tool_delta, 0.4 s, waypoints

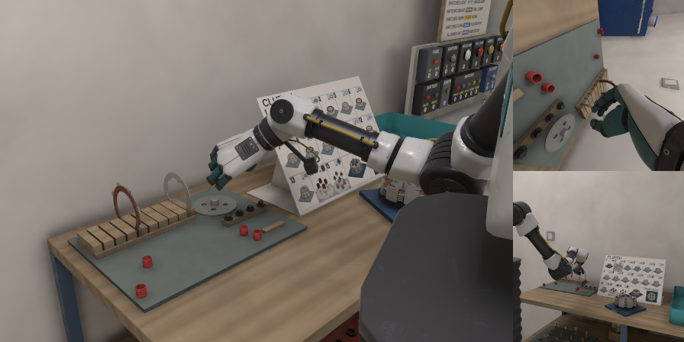R -74 389 920, -42 67 61, -74 15 -66, 11, tips 14 34 125, 24 60 125, 7 60 125, -10 40 66, -21 39 59. Base. Camera 512, 0 37 93, 100 1 0

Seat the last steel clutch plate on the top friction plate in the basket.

R474551533488485511500t500501500i500500500r500500499l500500500 B500500500
